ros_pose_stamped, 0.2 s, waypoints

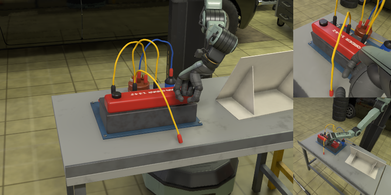R 683 -270 163, 38 -22 -90, -88 -40 -27, 13, tips 22 34 129, 23 79 131, 8 53 90, -13 49 80. Base. Camera 1908 -668 843, -87 18 -46, 19 98 2
pose: {position: {x: 0.6830, y: -0.2702, z: 0.1627}, orientation: {x: -0.806, y: 0.547, z: -0.225, w: 0.014}}
gripper: {position: 0.0134}
thumb: {thumb_x: 0.0225, thumb_y: 0.0335, thumb_z: 0.1288}
index: {index_x: 0.0234, index_y: 0.0793, index_z: 0.1309}
middle: {middle_x: 0.0083, middle_y: 0.0527, middle_z: 0.0896}
ring: {ring_x: -0.0134, ring_y: 0.0485, ring_z: 0.0797}
base: {forward: 0.0000, left: 0.0000, turn_left: 0.000}

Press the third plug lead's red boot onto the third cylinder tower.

pose: {position: {x: 0.6830, y: -0.2703, z: 0.1430}, orientation: {x: -0.806, y: 0.547, z: -0.225, w: 0.014}}
thumb: {thumb_x: 0.0225, thumb_y: 0.0341, thumb_z: 0.1286}
middle: {middle_x: 0.0083, middle_y: 0.0527, middle_z: 0.0892}
ring: {ring_x: -0.0134, ring_y: 0.0485, ring_z: 0.0798}
base: {forward: 0.0003, left: 0.0000, turn_left: 0.000}
